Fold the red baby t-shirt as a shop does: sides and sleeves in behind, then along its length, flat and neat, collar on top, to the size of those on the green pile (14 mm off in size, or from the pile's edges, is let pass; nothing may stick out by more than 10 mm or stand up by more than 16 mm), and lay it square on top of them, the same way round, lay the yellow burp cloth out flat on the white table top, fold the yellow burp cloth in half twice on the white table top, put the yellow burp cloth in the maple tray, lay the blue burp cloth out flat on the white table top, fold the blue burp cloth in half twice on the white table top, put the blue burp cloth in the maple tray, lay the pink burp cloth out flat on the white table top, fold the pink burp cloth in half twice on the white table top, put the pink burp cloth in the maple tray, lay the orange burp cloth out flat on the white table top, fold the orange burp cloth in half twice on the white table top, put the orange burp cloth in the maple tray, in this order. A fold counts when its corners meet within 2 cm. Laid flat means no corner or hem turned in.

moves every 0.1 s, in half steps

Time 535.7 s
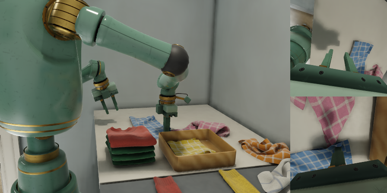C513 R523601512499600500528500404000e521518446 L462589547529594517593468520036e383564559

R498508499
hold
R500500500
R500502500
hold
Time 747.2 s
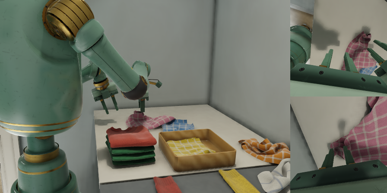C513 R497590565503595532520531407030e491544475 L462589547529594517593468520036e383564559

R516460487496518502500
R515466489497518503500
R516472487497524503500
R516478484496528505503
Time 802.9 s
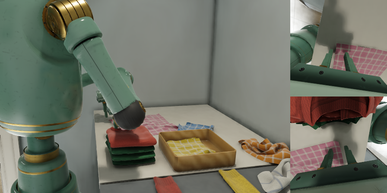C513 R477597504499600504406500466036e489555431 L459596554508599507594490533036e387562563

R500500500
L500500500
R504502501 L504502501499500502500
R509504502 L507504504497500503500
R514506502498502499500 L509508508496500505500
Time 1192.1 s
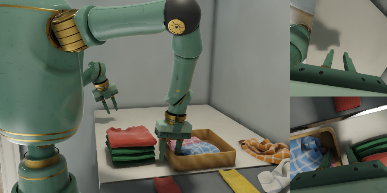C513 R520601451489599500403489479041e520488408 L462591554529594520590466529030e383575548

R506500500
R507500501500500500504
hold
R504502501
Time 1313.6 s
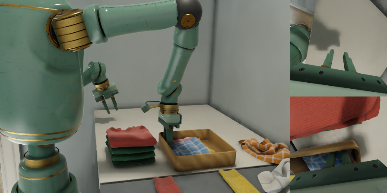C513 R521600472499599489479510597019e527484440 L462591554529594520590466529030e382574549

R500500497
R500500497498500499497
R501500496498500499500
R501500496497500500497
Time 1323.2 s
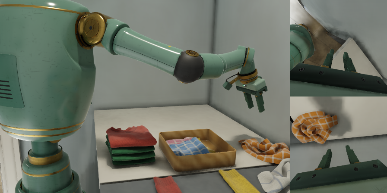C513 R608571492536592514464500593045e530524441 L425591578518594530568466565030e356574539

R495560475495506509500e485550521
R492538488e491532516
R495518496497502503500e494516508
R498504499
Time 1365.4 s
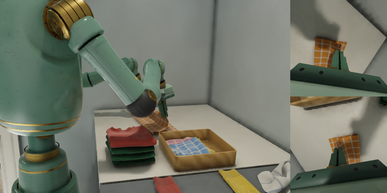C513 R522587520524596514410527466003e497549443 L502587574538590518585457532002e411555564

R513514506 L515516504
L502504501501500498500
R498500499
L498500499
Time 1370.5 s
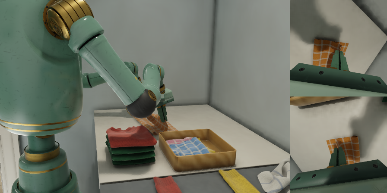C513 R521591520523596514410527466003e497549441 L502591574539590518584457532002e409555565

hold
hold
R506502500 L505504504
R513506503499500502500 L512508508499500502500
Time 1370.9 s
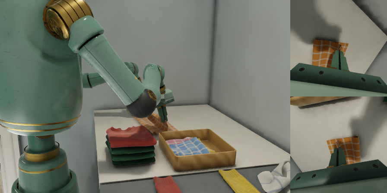C513 R522591520523596514410527466003e497549441 L503592574539590518584457532002e410555565

R518512507499500504500 L516512509496502502500
R518516510498502506500 L518516510
R519516508498500506500 L518516510497502500500
R519514506498500506500 L519516508497502500500
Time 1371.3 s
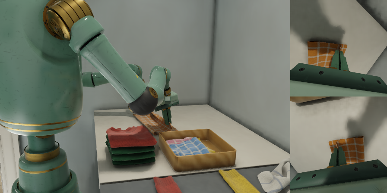C513 R526594522519597513409523466003e498548445 L506595576539591515585458532002e413552566

R517516504 L519518508
R516518506 L518518507500500500500
R512516505500500500500 L513514506
R510512503 L509512505
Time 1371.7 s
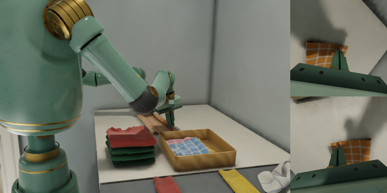C513 R530599523517598512408520466003e499548447 L511599578538591514586459532002e417550567

L506506502
hold
hold
hold
R501500498500500500515 L500498500500500500514
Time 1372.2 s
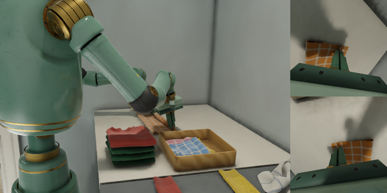C513 R530599523518598512408521466003e499548448 L511600578538591514585459532002e418549567

R503500500500500500506 L502496501500500500507
R504498501 L504496501
R503496503500500500504 L504496501
R503496500 L504496501499500502503
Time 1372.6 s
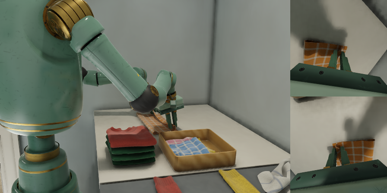C513 R531599523518598512408521466014e499547448 L512599578538591514585459532011e419549567

R504498501500500500505 L504494501499500502508
R506498502 L504494501
R506498502 L504496501
R506498502 L506496502
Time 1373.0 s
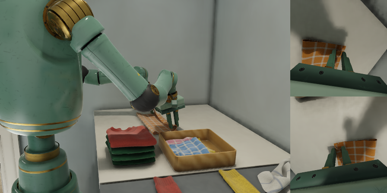C513 R533599524517598512408520466019e499547449 L513599579538592514586460532019e420548567

R507498504 L507496501
R507498504 L509496502
R507498504 L509496502
R509498505 L509496502
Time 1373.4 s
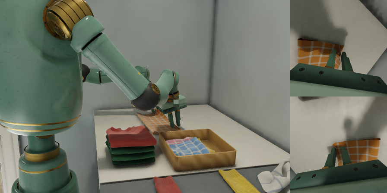C513 R534599525517598512408520466019e500546450 L515598579538592514586460532019e422546567

R509496505 L510498503
R510496503 L509498505
R510498503 L509496505
R512498505 L512496505
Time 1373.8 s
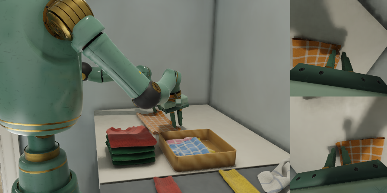C513 R537598526517598512408520466019e501545452 L518598580538592514586460532019e425544567

R515498504 L513496503
R513498503 L510498503
R509498502 L507498504
R504492501 L504494501
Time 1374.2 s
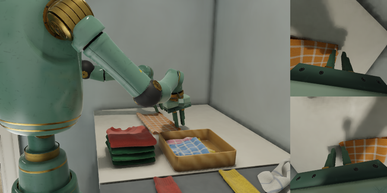C513 R539598526517598512408520466019e502544453 L520597581538592514586460532019e427542566

R502486501 L502488501
R500476500 L500478500
R500466500 L497470500
R500462500 L496466502
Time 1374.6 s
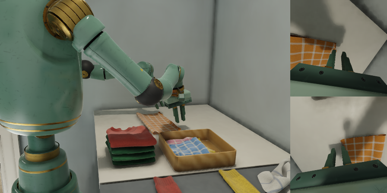C513 R540593527518598512408521466019e503543453 L520593581538592514586460532019e427542567

R497464500499498502505 L494464500500500500505
R497470500496490502500 L493468496502500501500
R497478497495480503500 L487474494502498501500
R495482496492474504500 L476476488503498500500
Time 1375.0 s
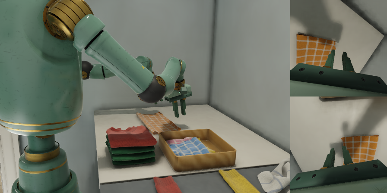C513 R539586526515598511412518456024e505541453 L518585581537591515586460532024e426543567

R495484496490470502504 L463476482504498501500
R491486495490470502500 L450480479
R490488494490470505500 L443484475503498503500
R491488495490470505500 L441486474
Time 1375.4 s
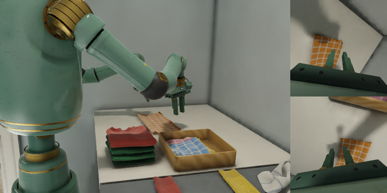C513 R538583525510599506425512435028e507539455 L506581575537591518585459532024e418550566

R492490494490470502504 L441488474503498503506
R491494492490472502500 L443494478
R491496492493472502500 L447498479502500504500
R492498494496474502500 L450500479500502506500
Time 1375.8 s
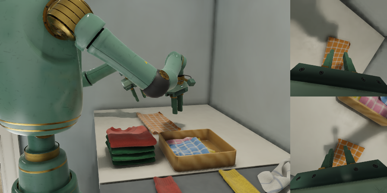C513 R536582524508600502441506420032e508537455 L494580571535592519586460532030e409556562

R494500495497476503500e497506497 L451500477500502506500
R494498495497476503500 L453502476500500506500
R494498495499478502500 L454502477499500507500
R495498493499478502500 L456504478499502507500
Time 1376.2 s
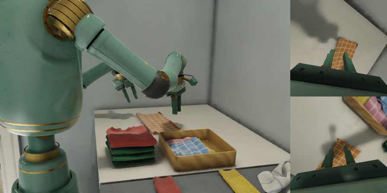C513 R535582523506600502456504410032e508538454 L484580566532593519588463531030e402560557

R494498492499478502500 L457506479499502507500
R492498494499480502500 L459508481500502506500
R494498495499482502500 L461508481500502506500
R494498495499482502500 L463508482500500506500
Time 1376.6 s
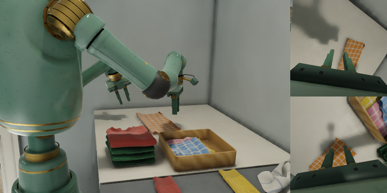C513 R533582521504600501470503405032e508538453 L475581562528594519590467530030e396563553

R497500495499482502500 L466508482499500504500
R497500495499484502500 L467508483499502504500
R497498495499486502507 L470508485
R497498495500486500500 L470510485499500504500
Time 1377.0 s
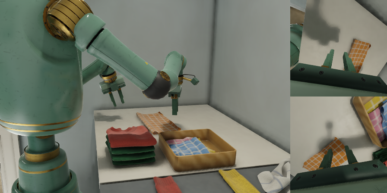C513 R533582520503600501482502402039e508537452 L468583558526595518591469529030e391565549

R497500495500488500500 L473510488
R498500496499492502500 L484506491500500503500
hold
R499500502500500500500
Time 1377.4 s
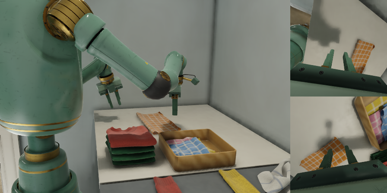C513 R532582520502600501487501401039e509537451 L465584557525595518591471529030e388566547

hold
hold
hold
R497498500500498500500
R494498500500496500500
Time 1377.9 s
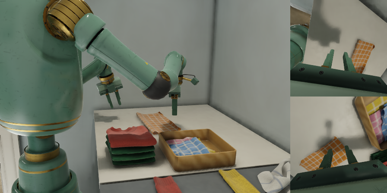C513 R532582520503600501488501401039e508538451 L465584557524595518591471529030e388566547

R495500503500494500500
R493502505500492500500
R492502506500492500500
R492502506500492500500
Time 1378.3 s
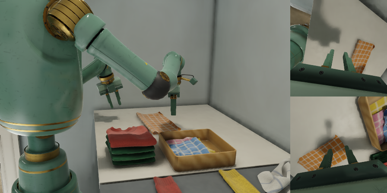C513 R531582521502600501494501400039e508538452 L465584557524595518591471529030e388566547

R493504505500490500500
R492506506500490500500
R492506506500490500500
R494506508500490500500
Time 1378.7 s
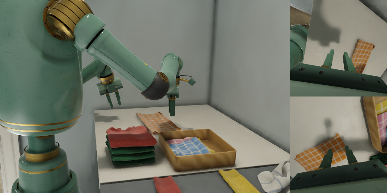C513 R529584522502600501501501400039e507538453 L465584557524595518591471529030e388566547

R494508508500490500500
R495510509498488499500
R495512509498488499500
R496512507500488500500
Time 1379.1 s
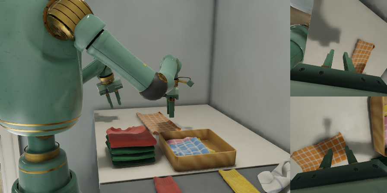C513 R528586524503600500509500400039e506539455 L465584557524595518591471529030e388566547

R496514507500488500500
R496514507500488500500
R498514509500488500500
R498514509500488500500
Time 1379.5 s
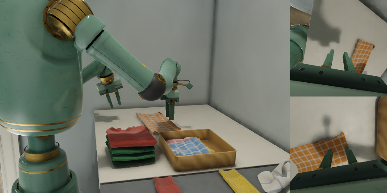C513 R528590527502600500520500402039e505540457 L465584557524595518591471529030e388566547

R498514509500488500500
R496516507500490500500
R498520506500492500500
R500524506
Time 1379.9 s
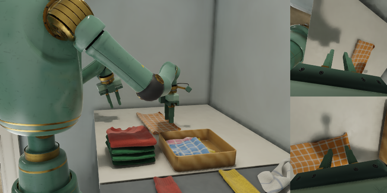C513 R527594528502600500527500404039e504541459 L465584557524595518591471529030e388566547

R501528508501498498500
R502530507
R506522505
R509514505
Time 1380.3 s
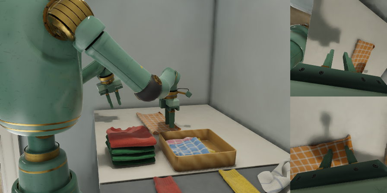C513 R528600530502600500527500404039e502542461 L465584557524595518591471529030e388566547

R515506507
R519502508
R522500508
R520500507500500500503
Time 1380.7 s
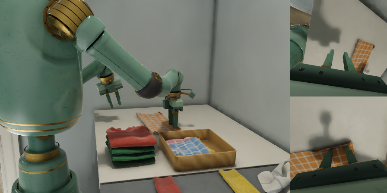C513 R532601531502600500527500404039e503540464 L465584557524595518591471529030e388566547

R516500506
R513500503
R507500501
hold
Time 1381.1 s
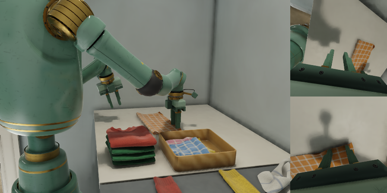C513 R535601532502600500527500404042e503539467 L465584557524595518591471529030e388566547

R500498500
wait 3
R500500500
R502502501
R502504501
R503504500502500501500
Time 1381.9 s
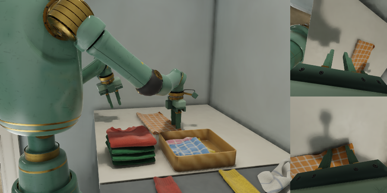C513 R535602532502600501527500404042e503538467 L465584557524595518591471529030e388566547

R503502500
R502504501
R502504504
R503504503
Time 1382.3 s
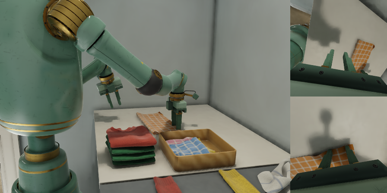C513 R536603533502600501527501404042e503538468 L465584557525595518591471529030e388566547

R502504501
R500500500
R498500499
hold
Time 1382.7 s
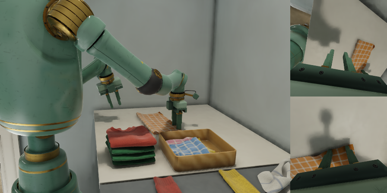C513 R536603533502600501527501404042e503538468 L465584557524595518591471529030e388566547

hold
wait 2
R498498499
R498478496
R498458496498502499496
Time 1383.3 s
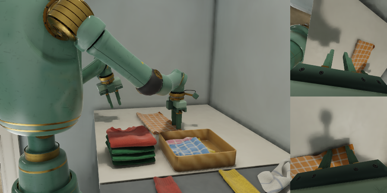C513 R536602533501600501527501404042e503538467 L465584557524595518591471529030e388566547

R500454494498510499500
R499462489500518500500
R500468479500524500496
R505472470499528502500
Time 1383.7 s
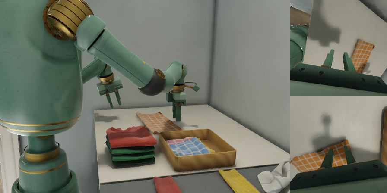C513 R536593531503600501518500402034e505538463 L465584557525595518591471529030e388566547

R507478464499528502496
R506484458500526500500
R505490460500522500496
R506496465499518502500
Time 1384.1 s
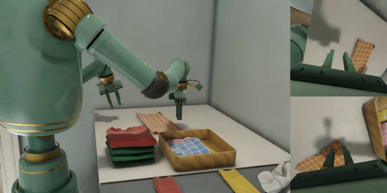C513 R537588522503600500497501400026e507538455 L465584557525595518591471529030e388566547

R504498480499510502496
hold
R500500500500500500496
hold
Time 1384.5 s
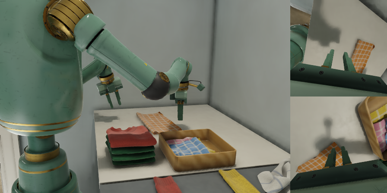C513 R538588519502600500491500400018e508538453 L465584557524595518591471529030e388566547

R498500499500500500496
hold
R499498502500500500496
hold
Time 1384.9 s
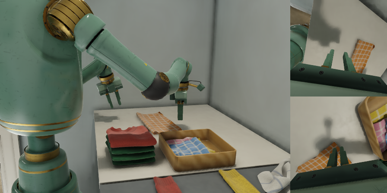C513 R538588519502600500491500400010e508538453 L465584557524595518591471529030e388566547

R500500500
B500500506
B501500519
B502501534
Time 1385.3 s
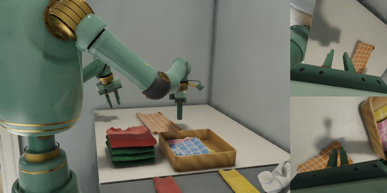C513 R537588522502600500494500400010e509538456 L463584558524595519590471532030e386566547

R499498502500500500503 B503501547
B503501558
R498500499500500500497 B503502565
B504502568
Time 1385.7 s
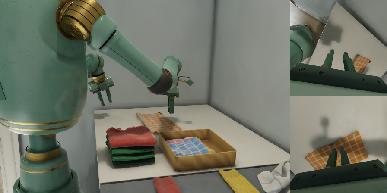C513 R529588546502600501511500401011e512538475 L450584569520595523583471547030e376566545

B504502568
B503502564
R500498500 B503501556
B503501544
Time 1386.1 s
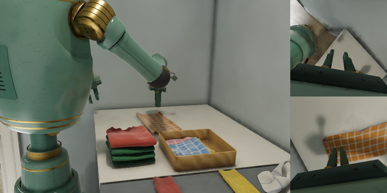C513 R515588571502600501530500404011e512538499 L433584579516595526573471562030e366566540

R501498498500500500503 B502501530
B501500515
R500498497500500500496
hold
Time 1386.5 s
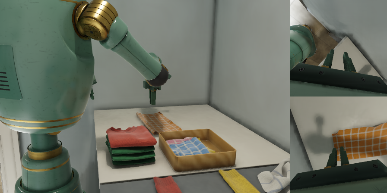C513 R510588578502600501535500406009e512538506 L428584581514595527569471566030e363566538

R500500500
hold
hold
hold
R500500500500500500503
